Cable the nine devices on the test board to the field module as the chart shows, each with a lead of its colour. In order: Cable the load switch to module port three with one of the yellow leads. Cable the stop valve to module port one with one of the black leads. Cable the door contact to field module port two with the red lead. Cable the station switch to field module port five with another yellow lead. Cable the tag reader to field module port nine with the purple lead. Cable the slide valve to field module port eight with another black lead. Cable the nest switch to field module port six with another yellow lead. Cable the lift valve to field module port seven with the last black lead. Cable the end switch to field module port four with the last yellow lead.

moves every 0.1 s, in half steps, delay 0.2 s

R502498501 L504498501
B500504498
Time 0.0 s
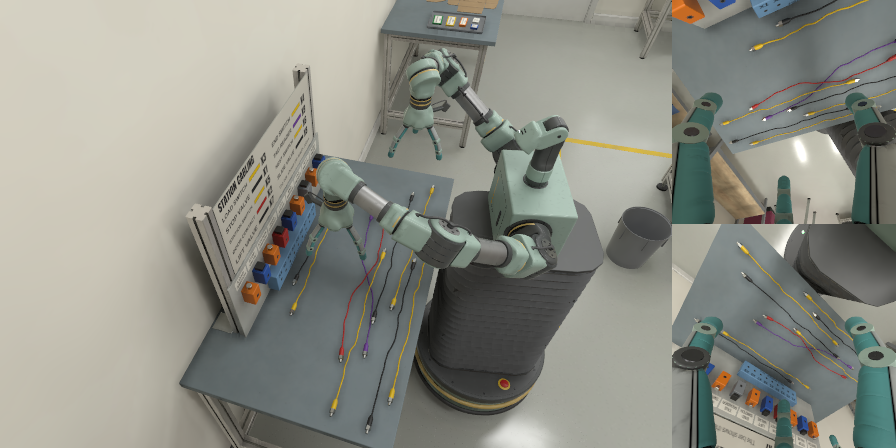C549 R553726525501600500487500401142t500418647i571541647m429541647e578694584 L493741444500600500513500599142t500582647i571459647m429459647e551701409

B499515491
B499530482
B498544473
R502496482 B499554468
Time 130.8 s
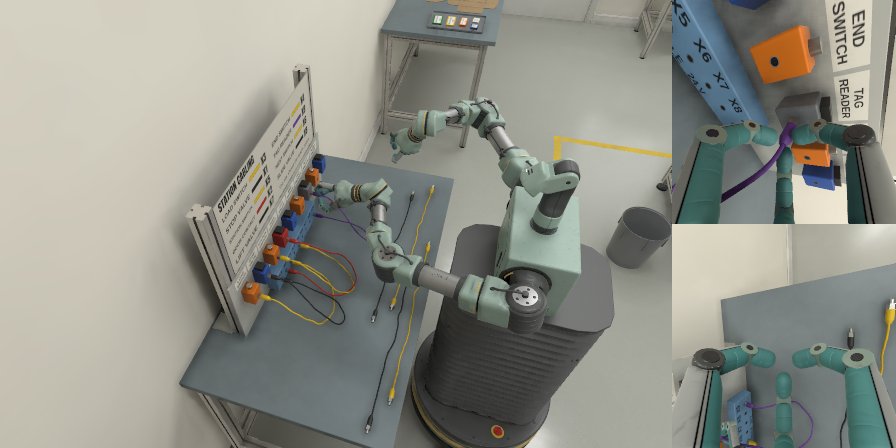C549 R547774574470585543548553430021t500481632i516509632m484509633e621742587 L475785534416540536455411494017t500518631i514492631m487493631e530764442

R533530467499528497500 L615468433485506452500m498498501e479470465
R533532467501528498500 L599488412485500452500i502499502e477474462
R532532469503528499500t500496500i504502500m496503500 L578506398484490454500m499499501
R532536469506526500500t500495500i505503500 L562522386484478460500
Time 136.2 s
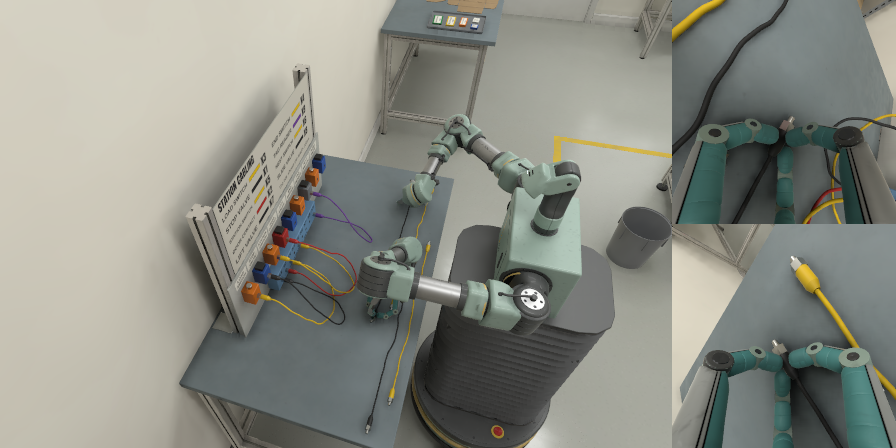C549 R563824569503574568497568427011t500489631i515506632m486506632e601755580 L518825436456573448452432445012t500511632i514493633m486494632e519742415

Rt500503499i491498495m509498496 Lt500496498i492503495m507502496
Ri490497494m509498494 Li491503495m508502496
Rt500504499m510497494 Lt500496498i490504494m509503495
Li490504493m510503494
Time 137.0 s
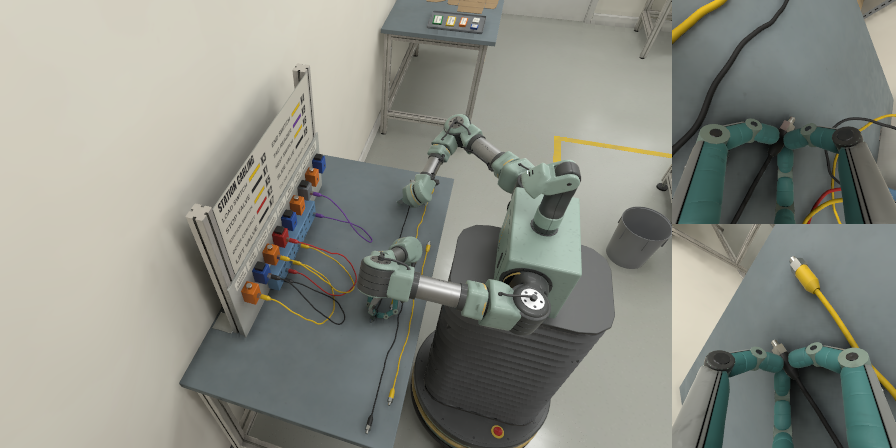C549 R563824569503573568497568427010t500491631i514506633m486506633e601755580 L518825436456573448452432445010t500508630i514494633m486494632e519742415

R466420499503470503500 L506382525518526509500e512410472
R462412499505460504500 L502376541521534512500e511418468
R460410499505454504500t500501500i488496492m511497492 L492388565525538513500e510438472
R456414499505452504500 L482408587525540513500e504474482
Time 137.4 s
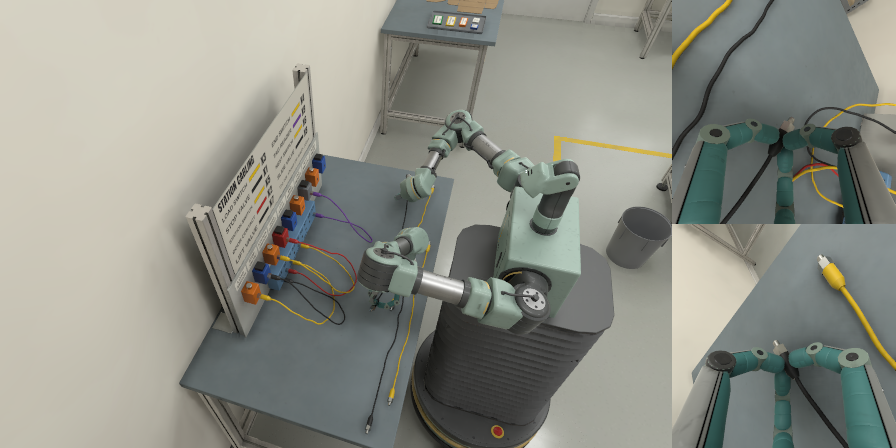C549 R558815570495573568504569427010t500491631i514506633m487506633e602751581 L518810439450575456449434445010t500508630i514494633m486494632e520732413

R450418497505452504500 L473432605528542512500
R444422495505452504500 L469448616528542512500t500499501i488504492m511503493
R439428493505450504500 L469460623528542512500
R434432489505450504500 L470464625529542514500
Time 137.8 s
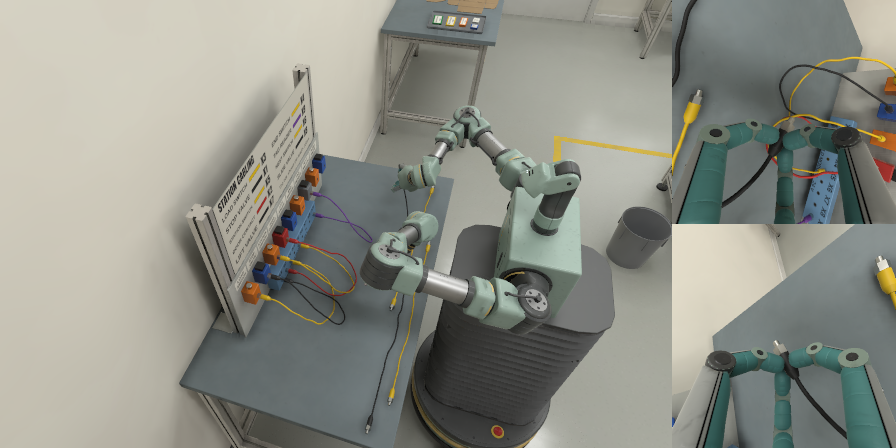C549 R550802570476571566521570432010t500491631i514506633m487506632e608748583 L515796454437575480441438448010t500508630i514494633m486494632e521724410

R432438489507450505500m511498492 L472466626529542514500e484584509
R428440487507450505500 L473468624529542514500e484602509
R424444486506450506500t500500501i488497492 L472468622529542514500i488504491
R421448485505450504500 L472468620529542514500
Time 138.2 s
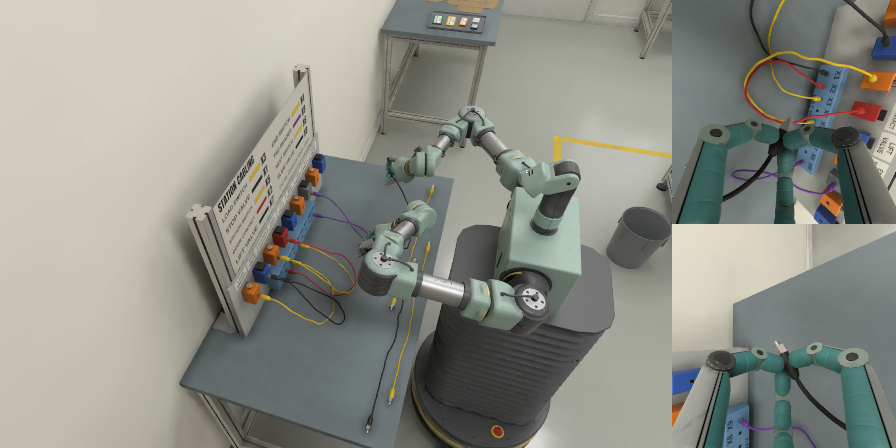C549 R539791568458569559537573442010t500491631i515506633m487506632e611749585 L510790476431572506434441453010t500508631i514494633m486494632e519732411

R419454484504450506500m512498493 L468472620529542514500
R419456482505450504500i487497491 L464478621529542514500
R419460484504448506500 L452496617529544514500
R418464486505448504500m512498492 L439518606529544514500t500499500i487503491
